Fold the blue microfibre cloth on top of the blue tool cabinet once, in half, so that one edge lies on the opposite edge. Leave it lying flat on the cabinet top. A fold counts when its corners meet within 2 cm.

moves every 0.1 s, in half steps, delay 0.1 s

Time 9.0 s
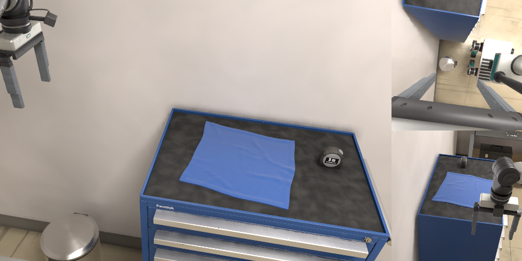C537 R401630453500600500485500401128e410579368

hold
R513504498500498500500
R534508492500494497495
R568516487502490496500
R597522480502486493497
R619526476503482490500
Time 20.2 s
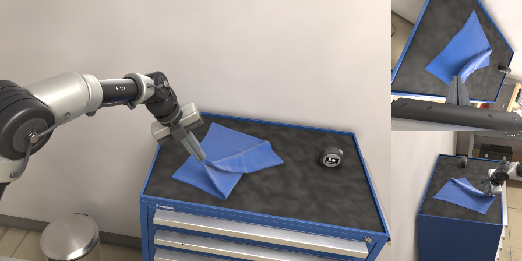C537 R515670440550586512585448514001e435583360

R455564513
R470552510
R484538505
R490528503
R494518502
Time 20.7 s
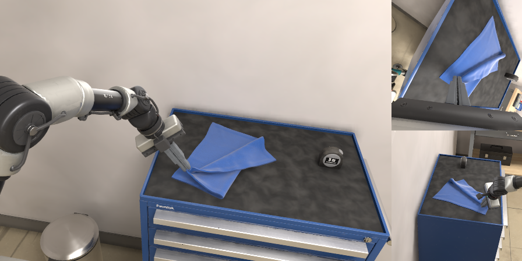C537 R506682443552585511583447519001e433584364

R496512501
R498508501
hold
R500504500
hold
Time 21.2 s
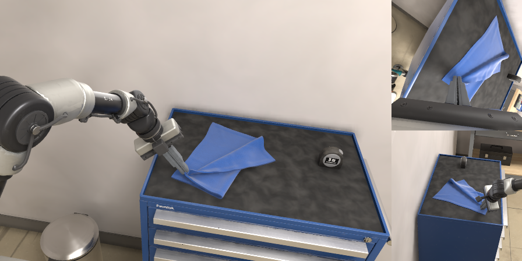C537 R505685443551585512583447519001e434584365

hold
R500500500
hold
hold
R500500500500500500525
hold
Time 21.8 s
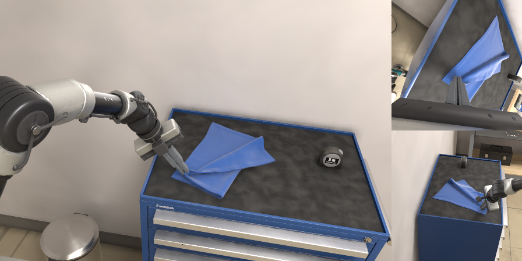C537 R505685443551585512583447519003e434584365

hold
hold
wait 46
R494492499500500500503
R482482496
R468462494
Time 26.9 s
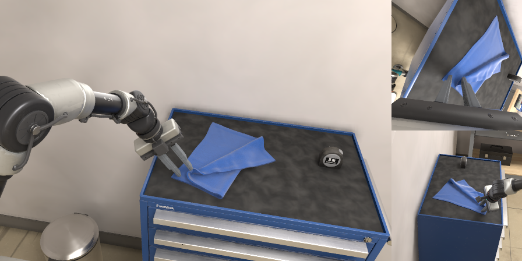C537 R505685443551585512583447519029e434584365

R461440491
R471428494504502502504
R496426501510508503500
R528444511518516507505
R559468523526524508500
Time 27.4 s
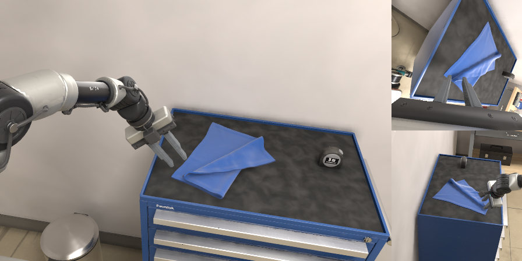C537 R500673442551585513584447515038e428580360

R581488529530528510505
R595500531534530509500
R598502534536530511506
R598504532537532510500
R598502534537532510505
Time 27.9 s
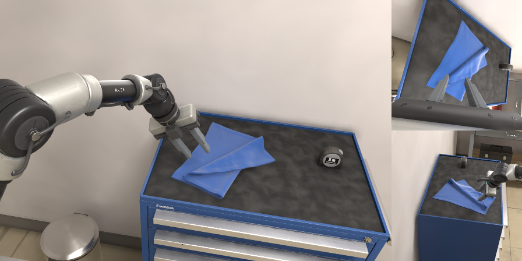C537 R516671448548585521588453488049e435584362

R598504532537532510500
R598502534537530510506
R598502532537530510500
R599502533537530510505
R598502532537532510500
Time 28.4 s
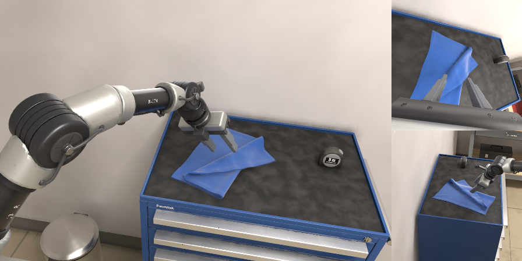C537 R536671455548582532585467458065e447592365

R599502533537532510505
R599500533537532510500
R599500533537532510506
R601502532537532510500
R594510530533528508500
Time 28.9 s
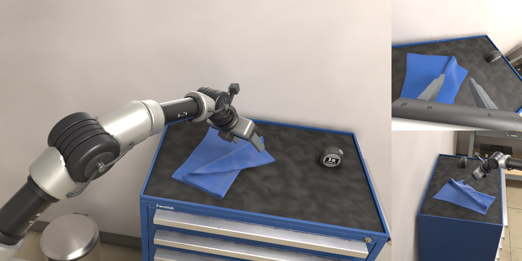C537 R556671461550576541574487434076e459603369

R585526527526522505500
R568540522517514502500
R553552518
R538552511
R527544510
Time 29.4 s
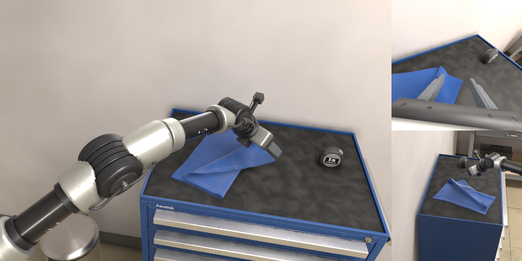C537 R571678466552572545566500425076e468619375

R516530505502500499500
hold
hold
R502502499
hold
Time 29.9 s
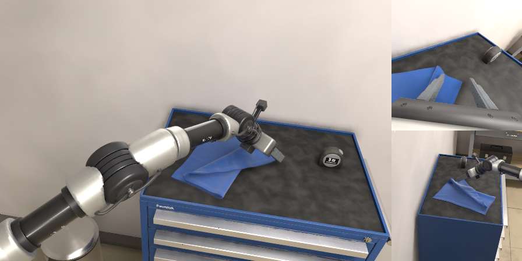C537 R574683467553572546566500424076e470625376

hold
R500502500500500500460
R501506502500500500460
R500510503500500500464
R500514503
R500514503498500501500
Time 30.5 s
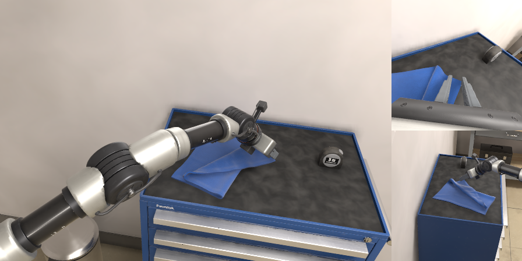C537 R574684467553572546566500424029e470625377

R500514503
R500516503
R500516500
R500516500
R500516500
